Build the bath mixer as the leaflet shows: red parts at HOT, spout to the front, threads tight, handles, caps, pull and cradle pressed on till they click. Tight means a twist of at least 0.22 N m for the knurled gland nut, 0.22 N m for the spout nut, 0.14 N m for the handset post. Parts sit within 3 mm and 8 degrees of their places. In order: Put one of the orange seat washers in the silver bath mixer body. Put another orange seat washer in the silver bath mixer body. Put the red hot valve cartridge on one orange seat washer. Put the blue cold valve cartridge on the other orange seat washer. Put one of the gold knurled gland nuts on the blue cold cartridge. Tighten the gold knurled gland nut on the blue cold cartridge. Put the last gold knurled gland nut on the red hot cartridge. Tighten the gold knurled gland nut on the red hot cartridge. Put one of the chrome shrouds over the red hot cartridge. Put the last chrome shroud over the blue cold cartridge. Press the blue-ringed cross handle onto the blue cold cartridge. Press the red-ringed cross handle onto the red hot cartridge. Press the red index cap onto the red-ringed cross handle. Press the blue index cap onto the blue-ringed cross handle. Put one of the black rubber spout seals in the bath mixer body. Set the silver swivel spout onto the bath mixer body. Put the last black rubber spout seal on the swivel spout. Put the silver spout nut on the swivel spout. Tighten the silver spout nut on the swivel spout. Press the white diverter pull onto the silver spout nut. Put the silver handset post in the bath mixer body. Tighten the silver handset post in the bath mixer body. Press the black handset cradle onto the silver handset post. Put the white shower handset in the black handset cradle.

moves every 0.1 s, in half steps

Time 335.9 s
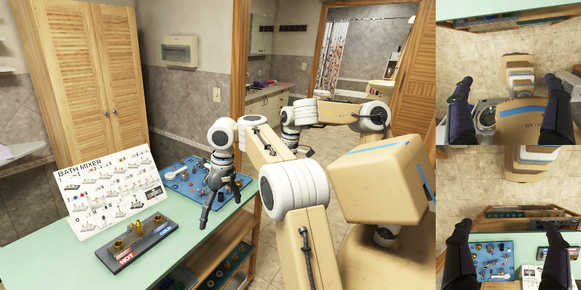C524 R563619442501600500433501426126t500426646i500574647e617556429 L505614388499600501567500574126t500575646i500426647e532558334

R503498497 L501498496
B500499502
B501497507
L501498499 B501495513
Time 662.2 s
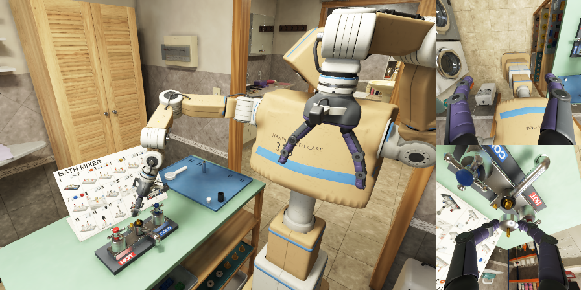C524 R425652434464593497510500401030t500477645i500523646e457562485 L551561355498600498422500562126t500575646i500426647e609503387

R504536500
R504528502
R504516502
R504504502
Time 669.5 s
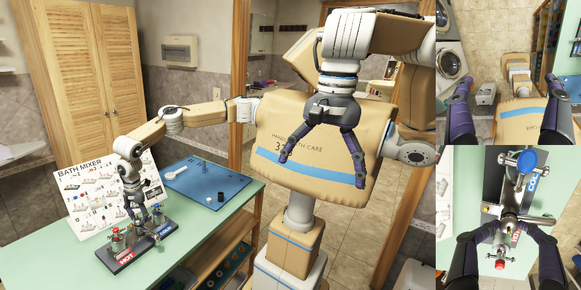C524 R425663435500600501582501443028t500478646i500523646e459573472 L551561355498600498422500562126t500575646i500426647e609502387

R506494499500608500500
R506494497500608500500e500500486
R506494497500612500500
R504494498500608500500e503500490
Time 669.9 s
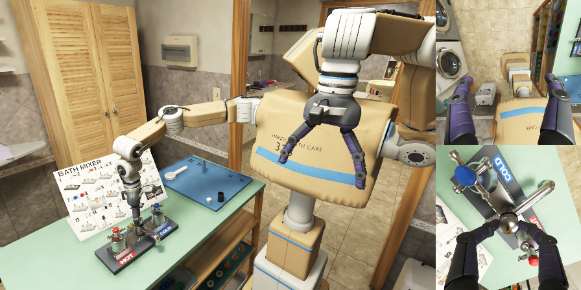C524 R425663435501600501516501401028t500478646i500522646e459573472 L551561355498600498422500562126t500575646i500426647e609503387

R504494500498608500500 Le492504499
R504494500498610502500
R504494500500608500500e503500492
R504494498500612500500
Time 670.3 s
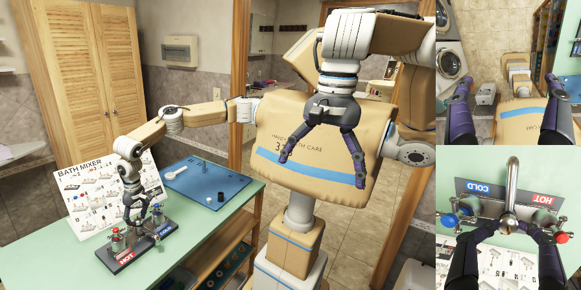C524 R425663435501600501440501420028t500478646i500522646e459573472 L551561355498600498421500562126t500575646i500426647e609503387

R504494498500610500500e503502490
R504494500500610500500e503498492
R504494500500606502500
R504494500500570502500
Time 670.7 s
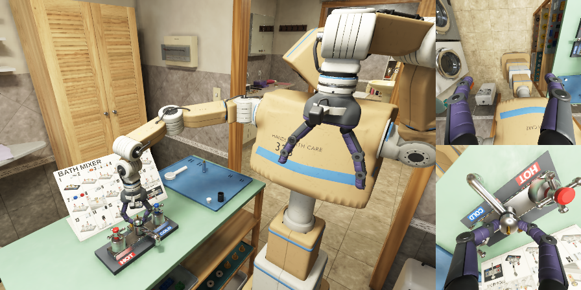C524 R425663435501600500401501484028t500478646i500522646e459574472 L551561355498600498422500562126t500575646i500426647e609503387

R504494500498528500500
hold
hold
R504494500500494500500t500520492i500473488
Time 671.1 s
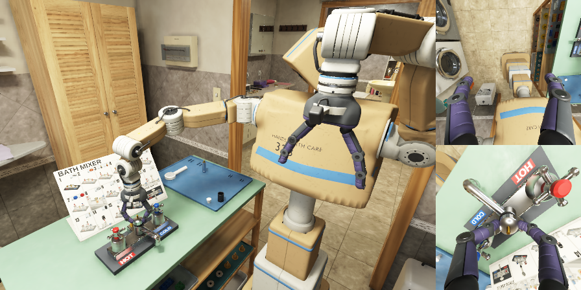C524 R425663435501600499401501489028t500478646i500522646e459574472 L551561355498600498422500562126t500575646i500426647e609503387

R504496500500488500500t500508498i500489497
R504496500500474502500t500499500i500501500
R504494500500456502500t500497500i500503500
R504496502500426500500t500496500i500504500
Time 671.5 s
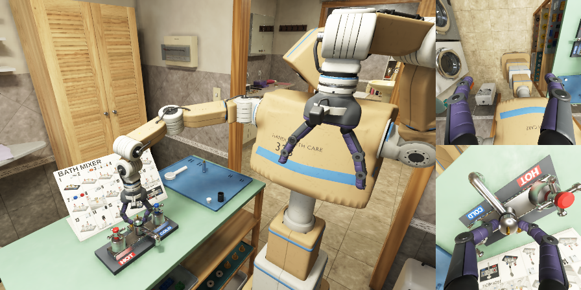C524 R425663435501600500406501465034t500474646i500525646e459574472 L551561355498600498422500562126t500575646i500426647e609503387

R504496504500400500500t500493500i500507500
R504496504500390500500t500493500e501482492
R504496504500386500500t500496500i500503500
R504496502500388500500t500499500i500501500
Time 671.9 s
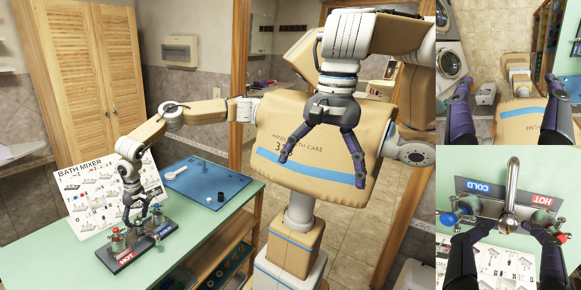C524 R425663435501600501461501408047t500468646i500531647e458570471 L551561355498600498422500562126t500575646i500426647e609502387

R504496502500386500500t500501500
R504496502500388500500
R504496502500390500500
R504496502500390500500e503500492
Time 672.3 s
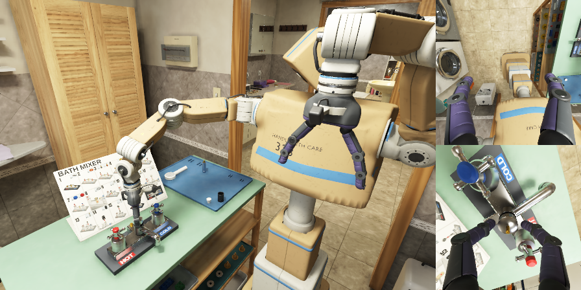C524 R425663434501600501541501409046t500468646i500531647e459567471 L551561355498600498422500562126t500575646i500426647e609503387

R504496502500386500500
R504496502500388500500e503506494
R504494500500386500500
R504496502500390500500e503504494
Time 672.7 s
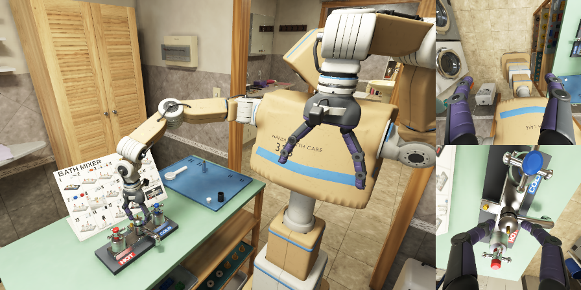C524 R425663434500600501595500469046t500468646i500531647e459567471 L551561355498600498422500562126t500575646i500426647e609503387

R504496502500388502500e502506496 Le494500497
R504496504500386502500
R504496502500388500500e501504492
R504498502500388500500
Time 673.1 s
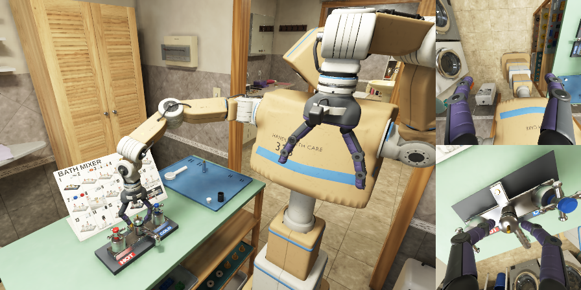C524 R426663434499600500587500549046t500468646i500531647e459567471 L551561355498600498422500562126t500575646i500426647e609503387

R504496502500388500500e499506494
R504494502500388500500
R504496502500386500500e503504494
R504496502500386500500
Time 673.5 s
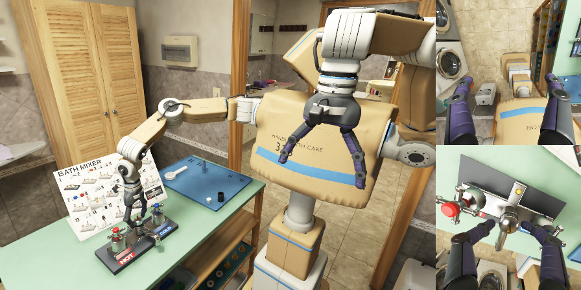C524 R426663435500600499523501597046t500468646i500531647e459567471 L551561355498600498422500562126t500575646i500426647e609503387

R504498504500388500500t500501500i500499500e499506494
R504496502498386500500t500507498i500490498e498506498
R504496502500394500500t500501500i500499500
R502496502500436500500t500510498i500487497
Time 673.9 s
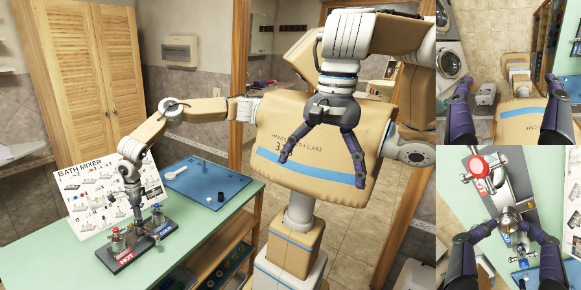C524 R426663435500600499448501586038t500472646i500526646e459567471 L551561355498600498422500562126t500575646i500426647e609503387

R504496500500476500500t500499501i500503501
hold
Rt500496501i500505501
R504496502500502500500t500504500i500496500
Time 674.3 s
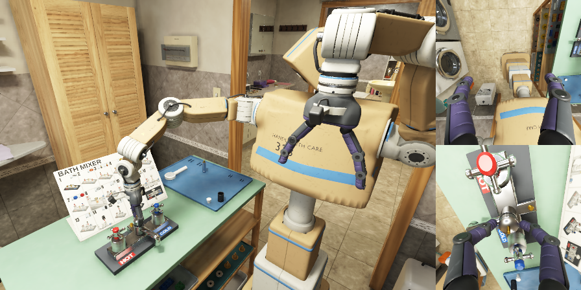C524 R426663435500600499444501583040t500472646i500528647e459566471 L551561355498600498422500562126t500575646i500426647e609503387

R504496502500508500500i500490500
R504496502500514500500t500505500i500494500
R504496502500530500500t500501500i500499500
R504498502500548502500t500510497i500487495
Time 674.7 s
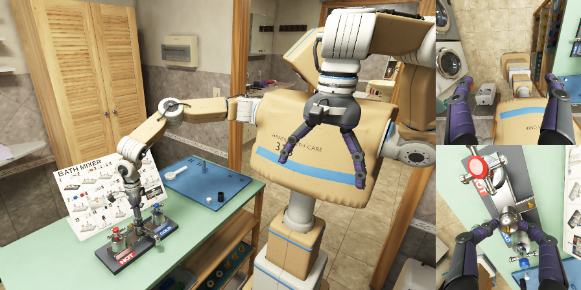C524 R426663435500600499459501591033t500475646i500525647e459567471 L551561355498600498422500562126t500575646i500426647e609503387

R504498500500572502500t500518493i500474489
R504496500500594500500t500524489i500465483
R504496500498606500500t500523490i500466484
R504494502500604500500t500523491i500465484
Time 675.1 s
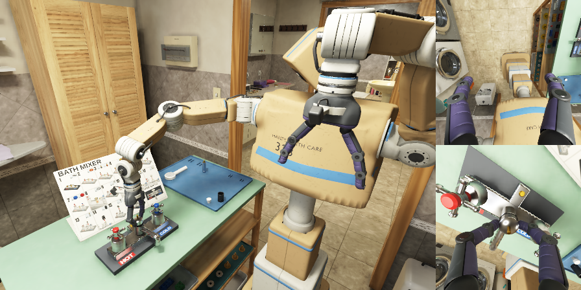C524 R426663435499600499526501596029t500478645i500523646e458570472 L551561355498600498422500562126t500575646i500426647e609503387

R504494502500604500500
R504496500500604500500
R504496500500606502500
R506496499500606502500
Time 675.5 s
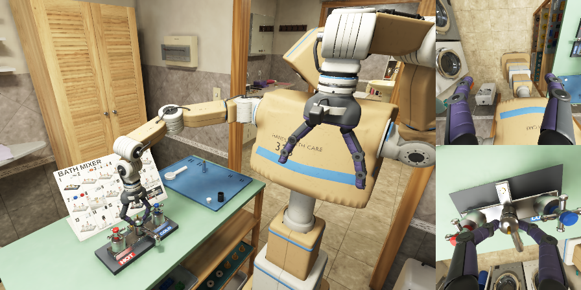C524 R425663435499600500586501551029t500478645i500523646e459573472 L551561355498600498422500562126t500575646i500426647e609503387

R506496499500606500500e503502490
R506496499500606500500
R506494499500606500500e501498490
R506496499498606500500
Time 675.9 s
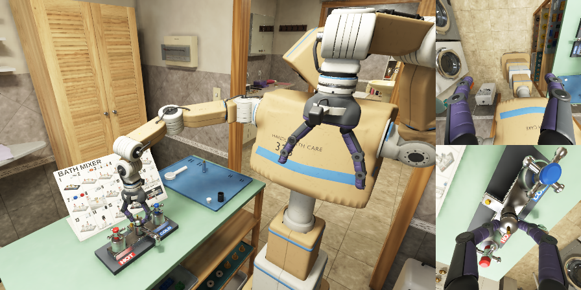C524 R425663434499600501597501476029t500477646i500523646e459573472 L551561355498600498422500562126t500575646i500426647e609503387

R504496500500604500500e503500492
R504496500500606500500 Le494502499
R504496500500606500500
R504496500500606500500e505502491
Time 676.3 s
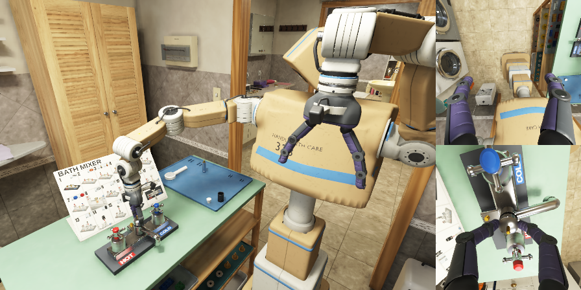C524 R425664435500600501551501414029t500477646i500523646e459574471 L551561355498600498422500562126t500575646i500426647e609502387

R504496500500604500500
R504496500500606502500e501500494
R504496500500606502500
R504494500498604500500e500498496
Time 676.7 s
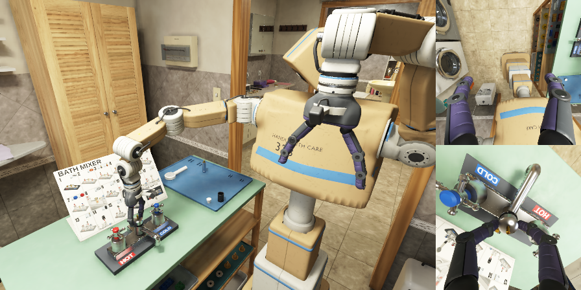C524 R425664435501600501476501403029t500477646i500522646e459574471 L551561355498600498422500562126t500575646i500426647e609503387

R504494500498606500500
R504494500500606500500e503500492
R504496500500606500500e503498492
R504496500500606500500
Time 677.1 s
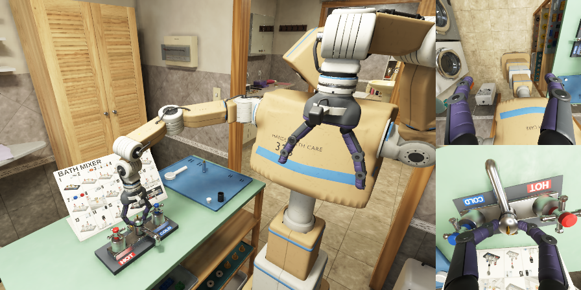C524 R425664435501600500415501447029t500477646i500522646e459573471 L551561355498600498422500562126t500575646i500426647e609502387

R504494502500606502500
R504496500500600502500
R504496500498562500500
R504494500498526500500
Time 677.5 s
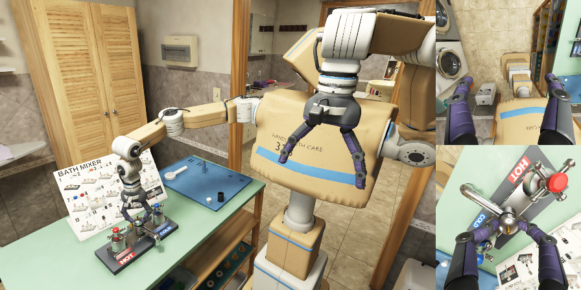C524 R425664435501600499400501502029t500477646i500522646e459576472 L551561355498600498422500562126t500575646i500426647e609502387

hold
hold
R504496500500494500500t500518493i500474489
R504496500500488500500t500506498i500491497
